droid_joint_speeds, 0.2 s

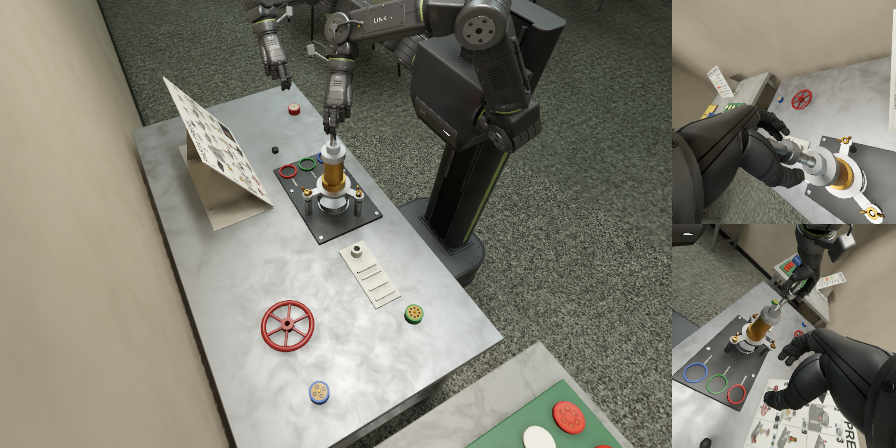R joints 128 55 -110 86 140 -81 -54, 493 -239 322, 0 0 -100, 11 99 0, 45, tips 13 10 104, 20 68 106, 5 68 105, -8 34 55, -17 33 50. L joints 156 -10 -132 89 132 -81 114, 456 -17 318, 0 1 -100, -61 -79 0, 48, tips 12 -9 104, 20 -69 105, 5 -70 106, -8 -34 55, -18 -33 50. Torso joints 592. Base. Camera 816 653 916, -29 -53 -80, -88 48 0

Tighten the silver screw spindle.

[0.00, 0.01, 0.00, 0.00, 0.00, 0.00, 0.00, 0.43, 0.000, 0.000, 0.000, 0.000, 0.000, 0.000, 0.000, 0.000, 0.000, 0.000, 0.000, 0.000, 0.000, 0.000, 0.000, 0.02, -0.02, -0.02, 0.00, 0.02, 0.01, -0.01, 0.49, 0.000, -0.025, 0.000, 0.000, 0.026, 0.000, 0.000, 0.031, 0.000, 0.000, 0.000, 0.000, 0.000, 0.000, 0.000, 0.000, 0.000, 0.000, 0.00]
